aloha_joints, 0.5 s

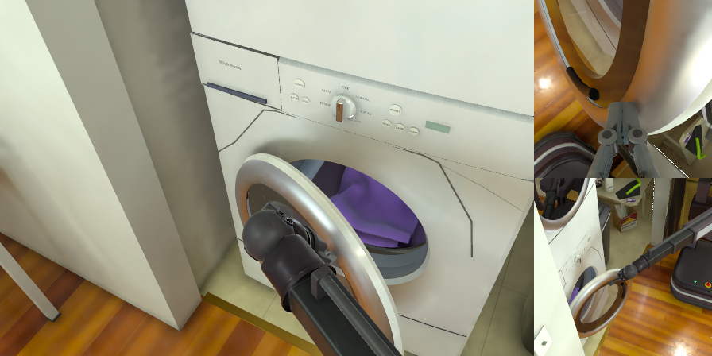R joints 29 136 164 -35 -88 -3, 684 -479 689, -24 -52 -82, -35 -74 57, 0. Torso joints 350. Camera 481 -38 1417, 39 -56 -73, -86 -50 -9
[0.507, 0.136, 0.164, -0.604, -1.530, -0.056, 0.00, 0.350]

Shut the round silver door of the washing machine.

[0.637, 0.130, 0.157, -0.566, -1.318, -0.369, 0.00, 0.349]
